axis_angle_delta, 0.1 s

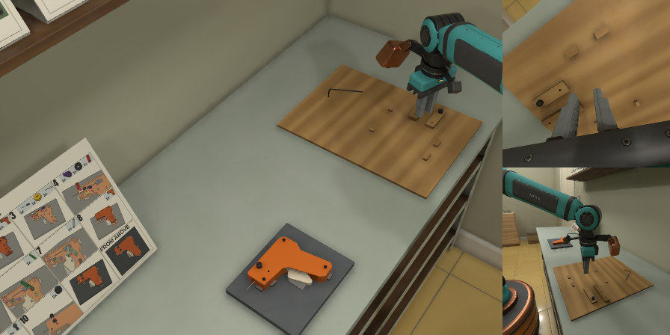R 662 -204 91, 0 2 -100, -1 100 2, 21. Camera -65 717 1060, 60 -34 -73, -53 -85 -4

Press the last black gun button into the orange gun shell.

position: 1.9 -7.5 -0.8; rotation: -0.99 -0.02 0.11 0.6
